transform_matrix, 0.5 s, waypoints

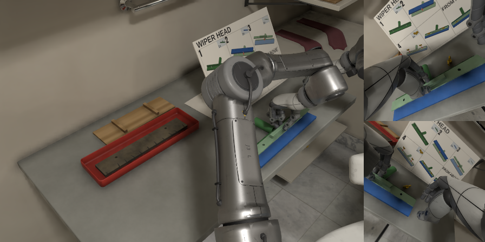R 661 -253 92, 0 0 -100, 86 51 0, 34, tips 14 26 134, 25 76 136, 7 76 135, -11 43 71. L 593 -95 54, 0 0 -100, -82 -57 0, 7, tips 16 -37 134, 26 -59 136, 7 -61 135, -11 -47 60. Base. Camera -143 410 752, 76 -18 -63, -25 -97 -2
right matrix: -0.511 0.859 -0.004 0.661 0.859 0.511 -0.002 -0.253 0.001 -0.004 -1.000 0.092; gripper: 0.034; thumb: 0.014 0.026 0.134; index: 0.025 0.076 0.136; middle: 0.007 0.076 0.135; ring: -0.011 0.043 0.071
left matrix: 0.574 -0.819 0.000 0.593 -0.819 -0.574 0.003 -0.095 -0.002 -0.002 -1.000 0.054; gripper: 0.007; thumb: 0.016 -0.037 0.134; index: 0.026 -0.059 0.136; middle: 0.007 -0.061 0.135; ring: -0.011 -0.047 0.060
base: 0.000 0.000 0.000

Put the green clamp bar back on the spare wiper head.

right matrix: -0.511 0.859 -0.004 0.661 0.859 0.511 -0.003 -0.253 -0.001 -0.005 -1.000 0.092; thumb: 0.014 0.025 0.134; ring: -0.011 0.044 0.071
left matrix: 0.574 -0.819 0.001 0.594 -0.819 -0.574 0.003 -0.094 -0.002 -0.002 -1.000 0.042; gripper: 0.000; thumb: 0.019 -0.059 0.126; index: 0.022 -0.044 0.130; middle: 0.006 -0.053 0.131
base: 0.000 0.000 -0.001
